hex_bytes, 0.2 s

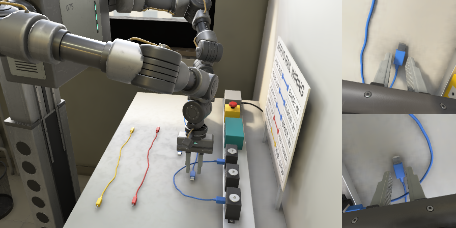R 82 653 785, -2 99 -14, -99 0 15, 25. L 135 654 1166, 2 99 14, 99 0 -15, 25. Base. Camera 681, 1 50 87, 100 -1 0

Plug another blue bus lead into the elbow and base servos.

7ED807862800800800C667FB7FE85F80A8037F6C66800800800
